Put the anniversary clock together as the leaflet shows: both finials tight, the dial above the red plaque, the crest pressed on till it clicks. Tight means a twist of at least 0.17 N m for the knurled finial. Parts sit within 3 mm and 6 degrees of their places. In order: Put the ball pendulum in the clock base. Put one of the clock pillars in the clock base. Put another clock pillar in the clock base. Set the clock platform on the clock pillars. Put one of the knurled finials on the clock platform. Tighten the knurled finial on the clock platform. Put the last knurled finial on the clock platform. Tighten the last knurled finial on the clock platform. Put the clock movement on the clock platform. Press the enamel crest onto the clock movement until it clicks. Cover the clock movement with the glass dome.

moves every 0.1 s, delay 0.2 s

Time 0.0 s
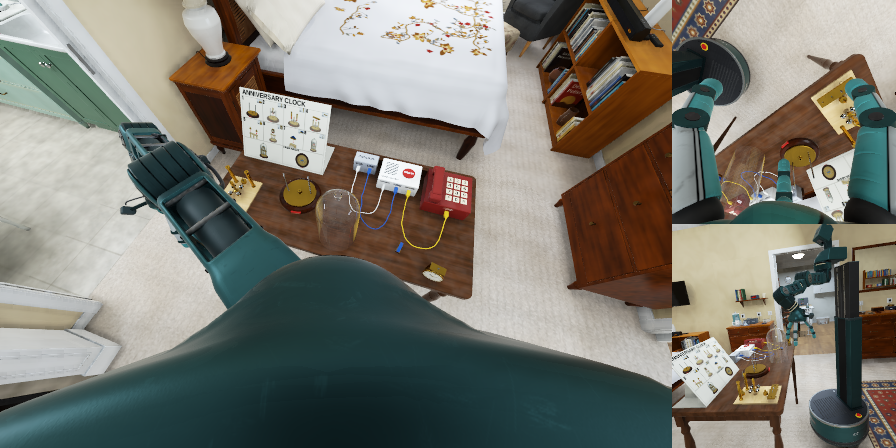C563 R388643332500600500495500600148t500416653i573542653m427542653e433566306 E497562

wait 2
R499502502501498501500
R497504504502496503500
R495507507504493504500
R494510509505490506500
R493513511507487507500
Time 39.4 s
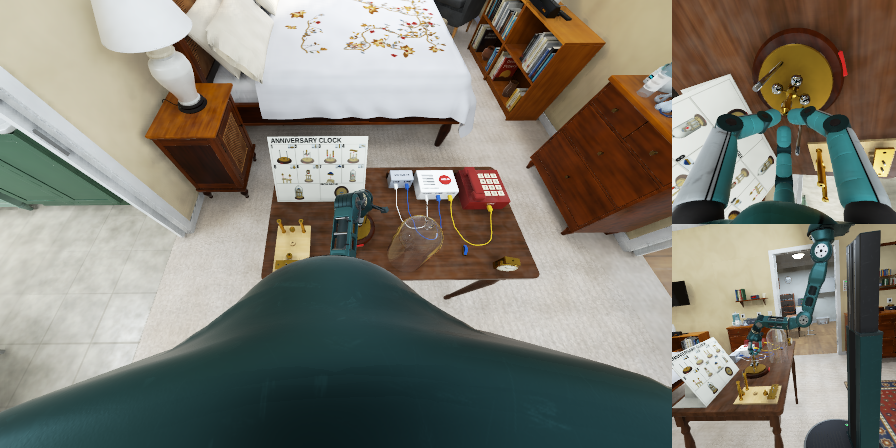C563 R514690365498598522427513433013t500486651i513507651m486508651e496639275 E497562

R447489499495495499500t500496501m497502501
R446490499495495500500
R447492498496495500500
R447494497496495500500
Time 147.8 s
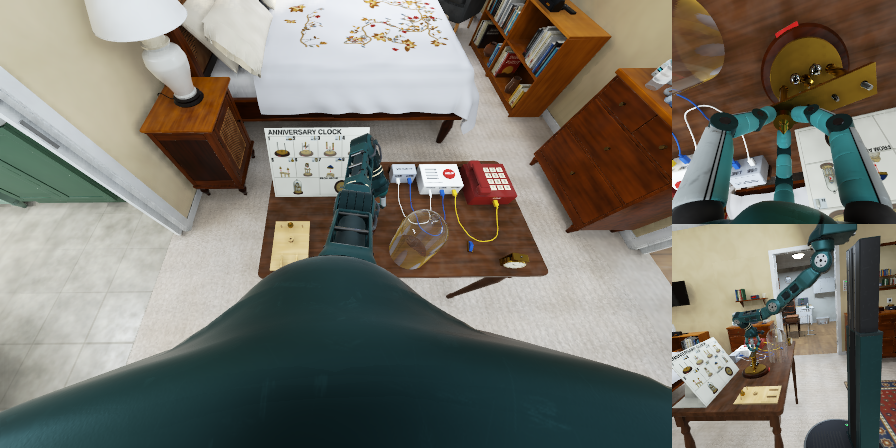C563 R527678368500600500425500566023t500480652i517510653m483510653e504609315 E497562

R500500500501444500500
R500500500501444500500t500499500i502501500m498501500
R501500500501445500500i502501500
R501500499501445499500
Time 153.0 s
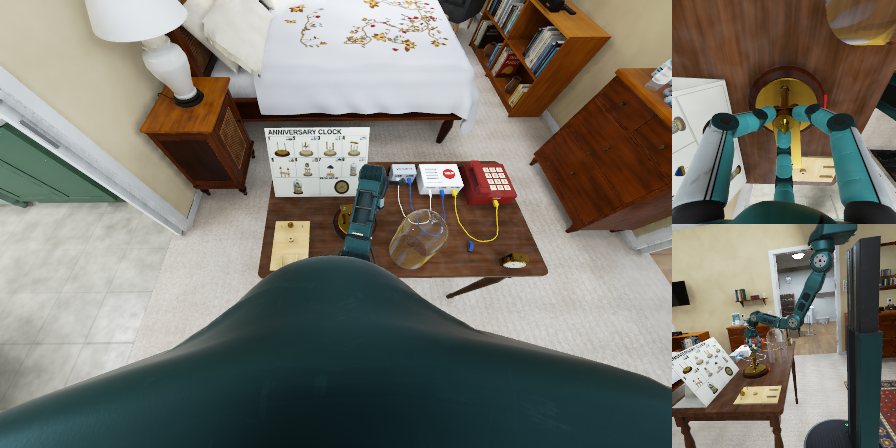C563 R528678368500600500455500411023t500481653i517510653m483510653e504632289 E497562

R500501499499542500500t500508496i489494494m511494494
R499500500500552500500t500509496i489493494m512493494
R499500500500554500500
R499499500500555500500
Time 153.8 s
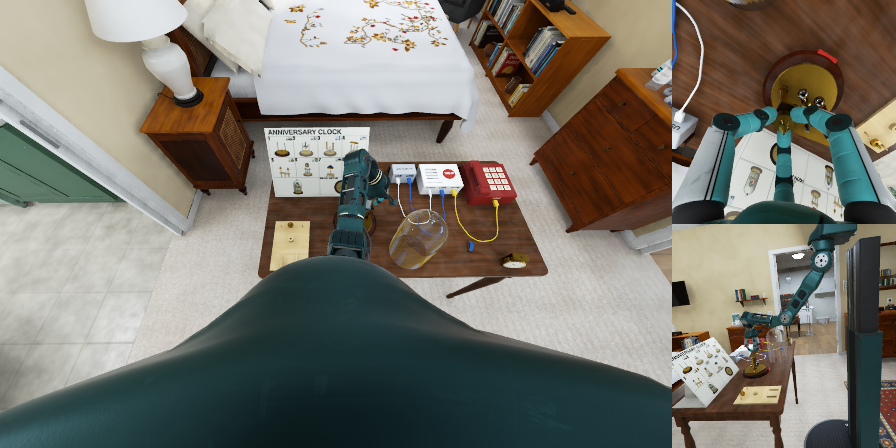C563 R527678367499600500400499499019t500482652i515509652m484509652e501623302 E497562

R500499500499551500500
R500499500499533500500
hold
R500499499500502500500
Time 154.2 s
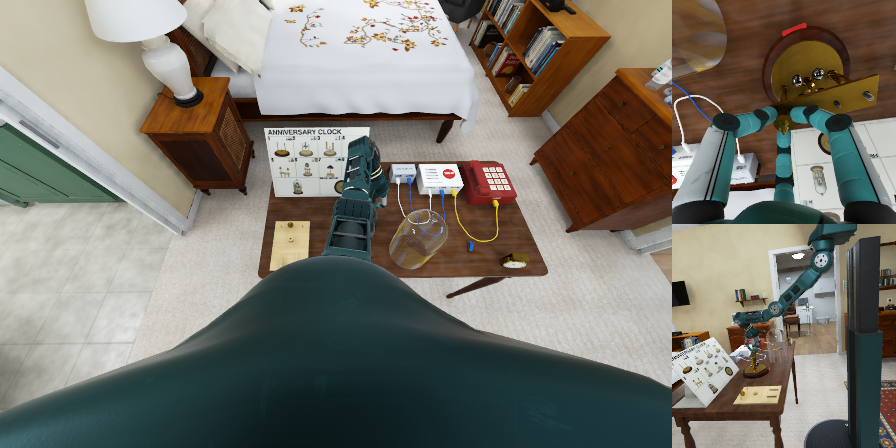C563 R527678368500600500427499568019t500482652i515509652m484509652e505609315 E497562

hold
hold
R499499500500498500500t500506497i492495496m508495496
R499499501500494500500t500502499i497498499m503498499
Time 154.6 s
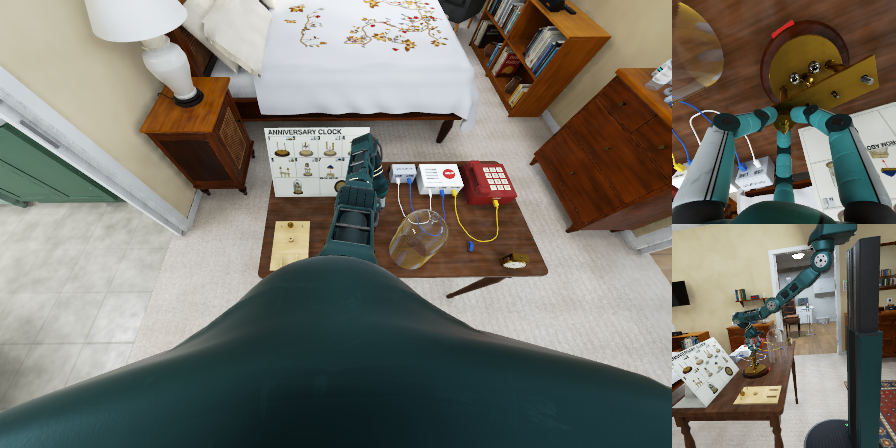C563 R528678367500600500435500576019t500482652i516509652m484509652e506605317 E497562

R499499501500477500500t500499500i501500500m499500500
R499499501500459500500t500499500i501501500m499501500
R499500501501448500500t500499500i502501500m498501500
R500500500501445500500t500499500m498501500
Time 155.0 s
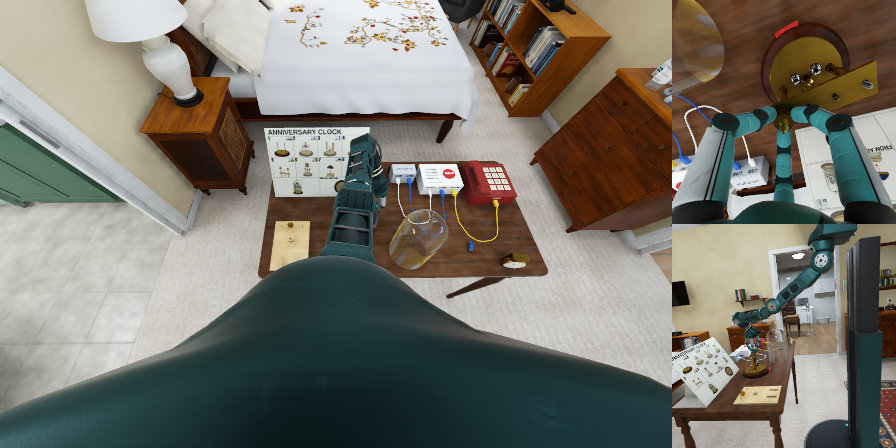C563 R527678368500600500426500567021t500480653i516509653m484509653e504608316 E497562

R500501499500445500500t500497500i503502500m497502500
R500501499500445499500t500497499
R500501499501444500500t500498499
R501500499501444500500m499501500
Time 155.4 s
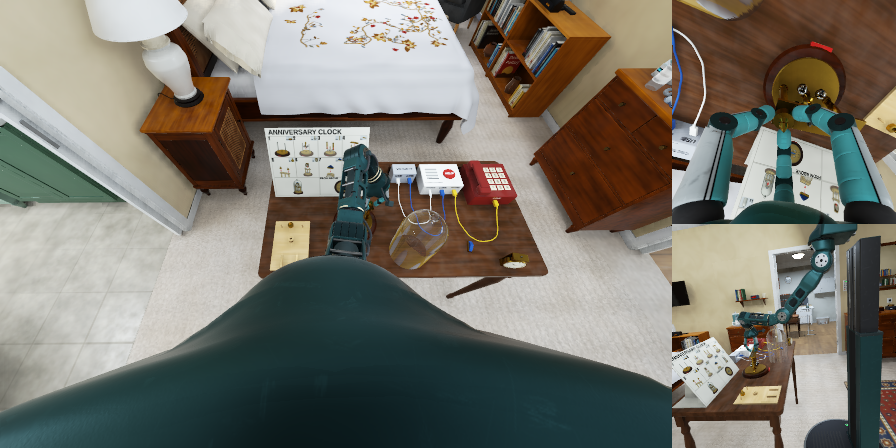C563 R527678368499600500400499498026t500478653i518511653m482511653e502623302 E497562

R501500499501445500500
R501500500501447500500
R501500500501464500500
hold
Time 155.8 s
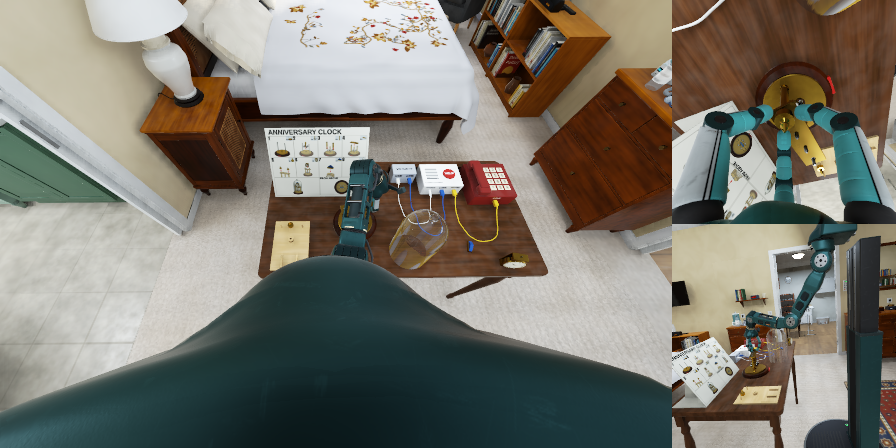C563 R527678368500600500431500428031t500476652i520512653m480512653e503631291 E497562

R500501500500497500500
R500501499
hold
Rt500501500i497499499m501499500
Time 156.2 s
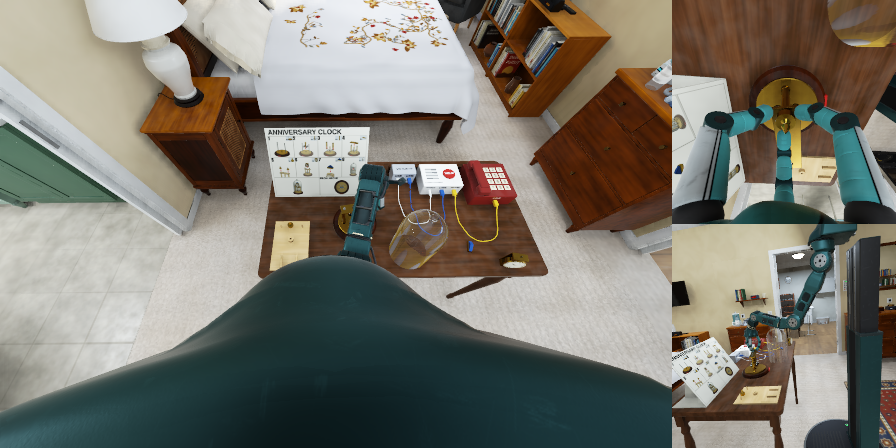C563 R527678368500600501457501410031t500476652i520512653m480512652e504632289 E497562

R500500499499502500500t500507500i493496499m506496500
R500501499499503500500t500511500i490494500m509495500
R499500500500504500500t500504500i498499499m501499499
R499500500500506500500t500504497i491495495m509495495
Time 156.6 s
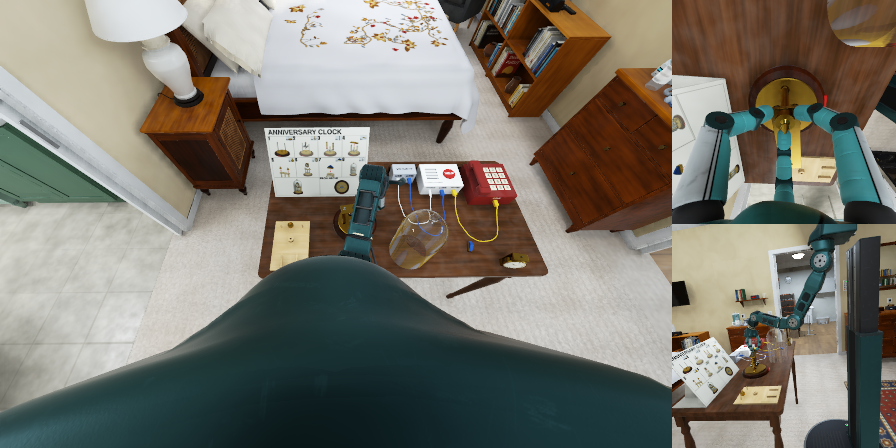C563 R528678368500600500456500410026t500478652i518511652m482510652e504632289 E497562

R499501500500519500500t500512492i481489487m519489487
R499501500500534500500t500519489i475486483m525486483
R500500500500543500500t500518490
R500499500500545500500t500517491m523487485
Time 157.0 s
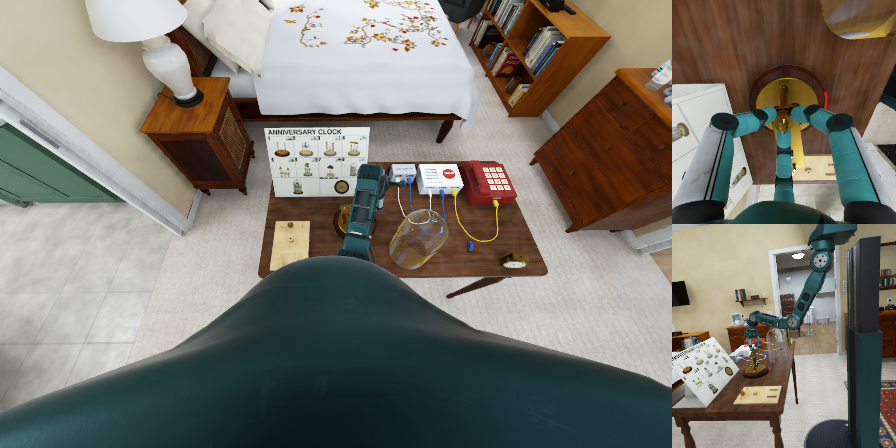C563 R527679367499600500445499417020t500481652i516509652m485509652e504632289 E497562

R499499500500546499500i477487485
R499499500499546499500
R500499500499546500500
R500499500500545500500
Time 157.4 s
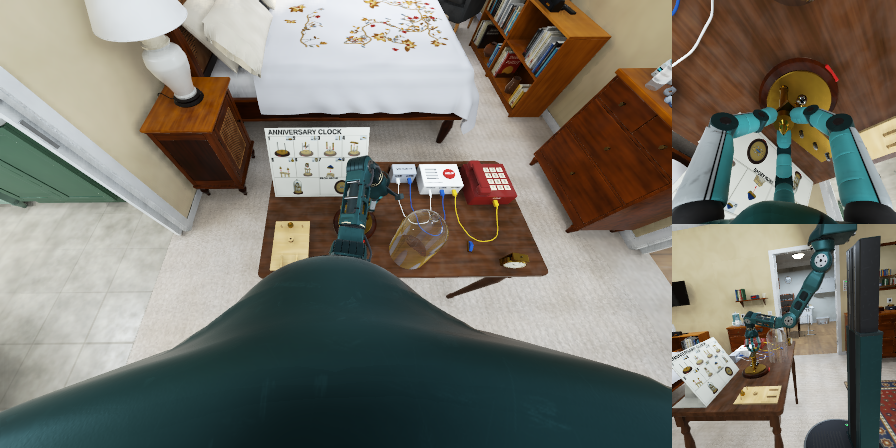C563 R528679367500600500407500464018t500482651i515509651m485509651e502628296 E497562

R500498500500545500500
R500498500500545500500
R500499500499546500500
R500499500499544500500
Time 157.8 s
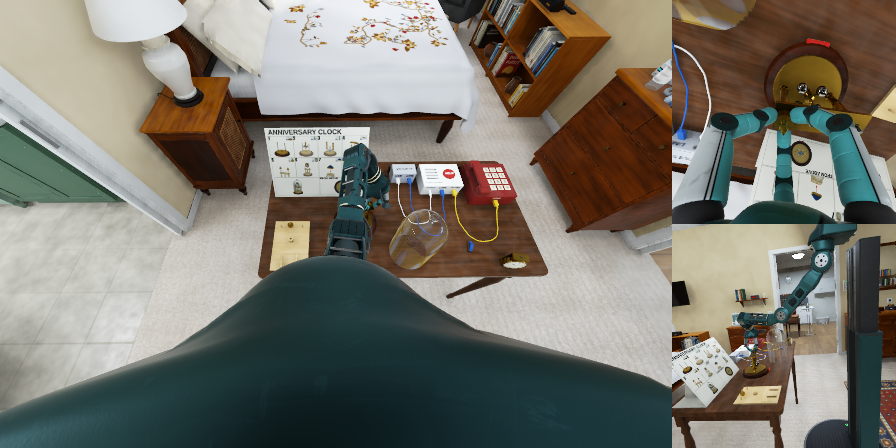C563 R528679367500600501404500527018t500482651i515509651m485509651e502619306 E497562

R500498500500530500500
hold
hold
hold
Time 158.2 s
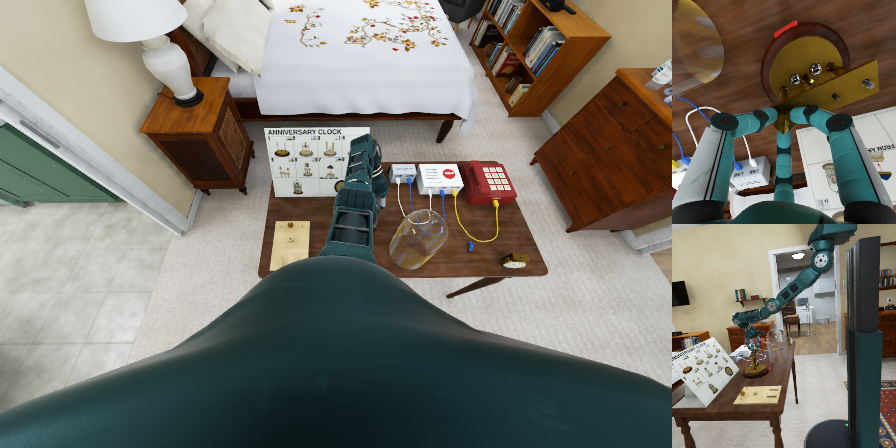C563 R527679367500600500434500575018t500482651i515509651m485509651e505605317 E497562

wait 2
R500497500
R500497501
R500497501
hold
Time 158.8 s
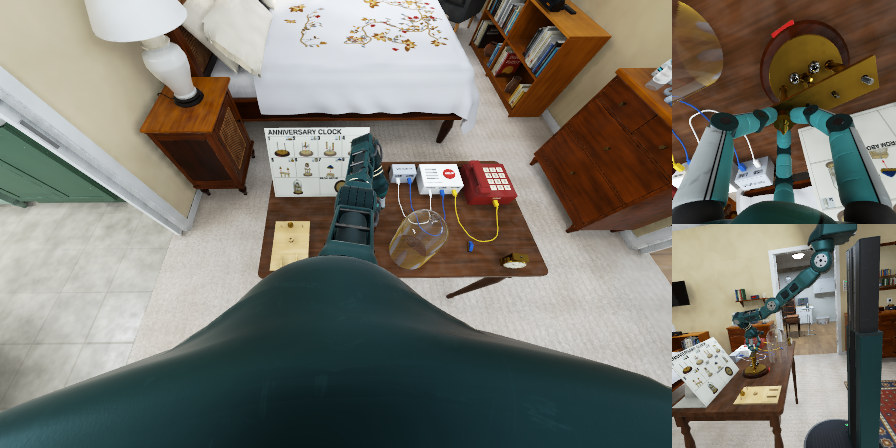C563 R527679367500600500435500576018t500482651i515509651m485509651e506605317 E497562

hold
R500497500500499500500t500511494i485491491m515491491
R500497500500497500500t500503499i496498498m504498498
R500497500500496500500t500499500i501500500m499500500
R500498500500493500500t500499500m499501500
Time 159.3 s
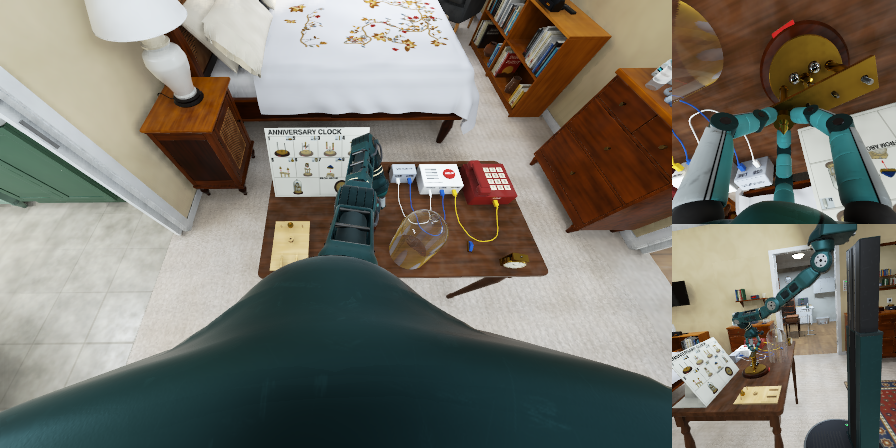C563 R527678367500600500434500575019t500482651i515509651m485509651e506605317 E497562

R500499500500476500500t500498500i501501500m499501500
R500500500500458500500i500500499
R500501499500448500500t500500499
R500501499500445500500
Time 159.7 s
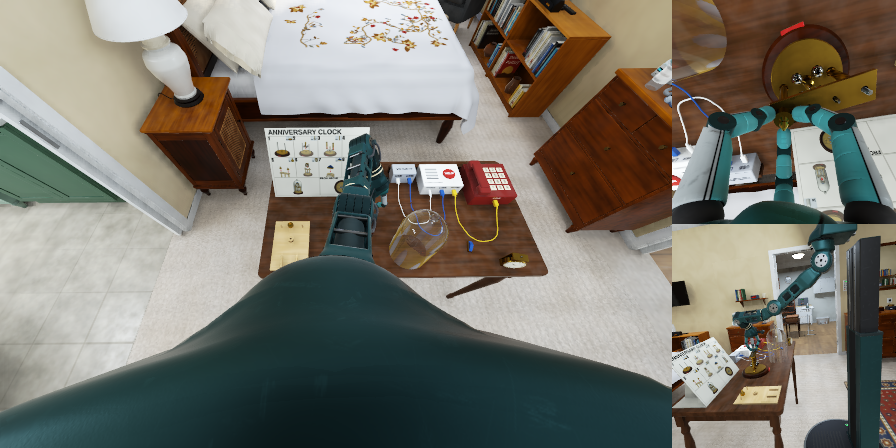C563 R528678368500600500418500558024t500479652i518510652m484509651e504609315 E497562

R500501499500445500500
R500500499501445500500t500501500
R501500499501446500500
R500500499501446500500
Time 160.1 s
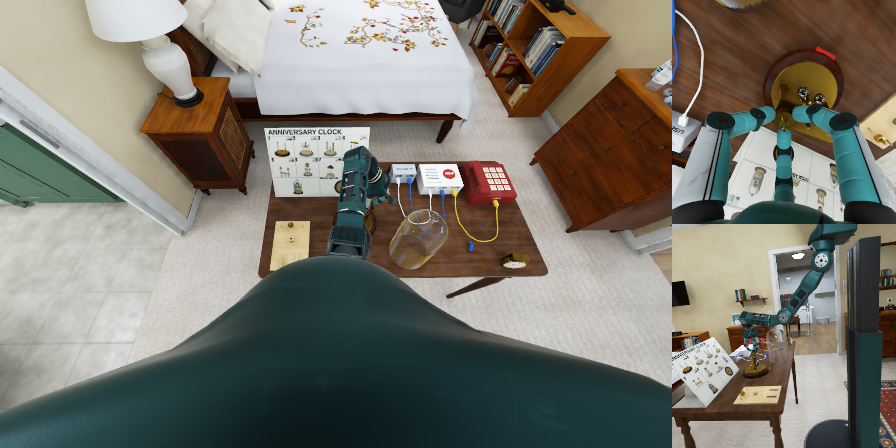C563 R528678368499600499401499485024t500479651i518510651m483510651e502623302 E497562

R500500500500445500500
R501499500501448499500
R502499500501467499500i498499500
R501500500501487500500i498499499
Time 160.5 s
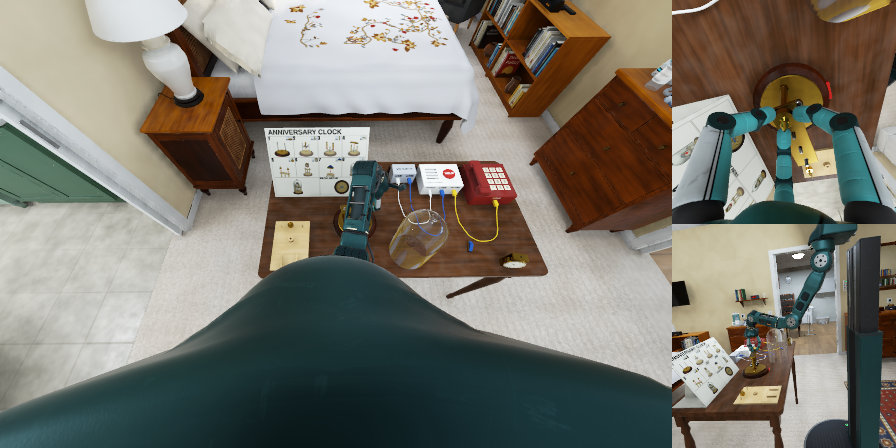C563 R527678368500600499440499420024t500480651i518510651m483510652e503631291 E497562

R500500500
hold
Rt500499502i501501501m499501501
R500500500500502500500t500505502i502501502
R500501500500503500500t500500501i500500501m501499500
